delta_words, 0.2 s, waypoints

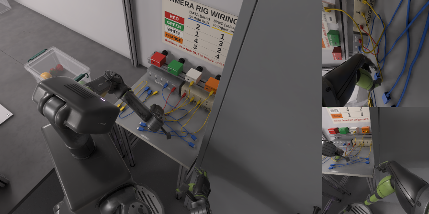R 101 950 311, -44 78 45, 71 0 70, 96, tips 15 -12 123, 21 106 124, 4 106 125, -13 107 122, -28 104 102. L -63 1070 707, -50 79 36, -58 0 -81, 15, tips 16 -25 124, 16 -67 125, 7 -44 74, -10 -40 66, -21 -39 59. Base. Camera 1085, -1 81 58, 100 1 0

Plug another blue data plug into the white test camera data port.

R away 1 tipaway 0 L left 12 down 3 away 9 tipaway 0 close 9t500492499i501507499m500500499r500500498l500499499 B500500500
